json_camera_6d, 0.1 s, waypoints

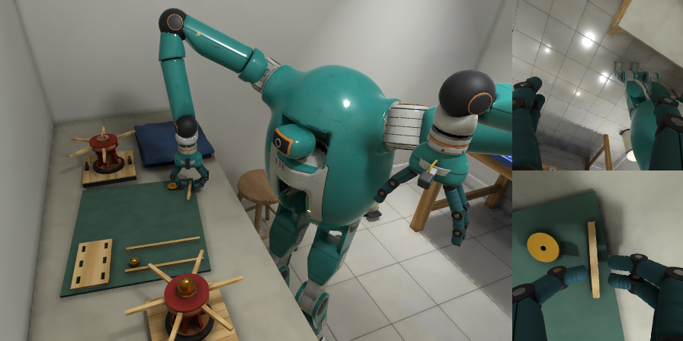R -230 54 1245, -4 82 57, 99 -2 10, 21, tips 0 -20 130, 12 19 131, -12 19 131. L 298 81 655, -4 82 57, -74 -41 53, 126, tips 0 75 145, 12 -74 147, -12 -74 147. Base. Camera 792, 4 -82 -57
{"right": {"position": [-0.230, 0.054, 1.245], "rotation": [-0.094, -0.569, 0.817, 0.995, -0.018, 0.102], "gripper": 0.021, "thumb": [0.000, -0.020, 0.130], "index": [0.012, 0.019, 0.131], "middle": [-0.012, 0.019, 0.131]}, "left": {"position": [0.298, 0.081, 0.655], "rotation": [-0.672, 0.396, -0.626, -0.739, -0.410, 0.535], "gripper": 0.126, "thumb": [0.000, 0.075, 0.145], "index": [0.012, -0.074, 0.147], "middle": [-0.012, -0.074, 0.147]}, "base": [0.000, 0.000, 0.000]}

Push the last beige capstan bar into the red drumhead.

{"right": {"position": [-0.234, 0.073, 1.256], "rotation": [-0.099, -0.570, 0.815, 0.994, -0.024, 0.104], "gripper": 0.022, "thumb": [0.000, -0.019, 0.129], "index": [0.012, 0.019, 0.131], "middle": [-0.012, 0.019, 0.131]}, "left": {"position": [0.298, 0.081, 0.654], "rotation": [-0.672, 0.396, -0.626, -0.739, -0.409, 0.535], "gripper": 0.126, "thumb": [0.000, 0.075, 0.145], "index": [0.012, -0.074, 0.147], "middle": [-0.012, -0.074, 0.147]}, "base": [0.000, 0.000, 0.000]}
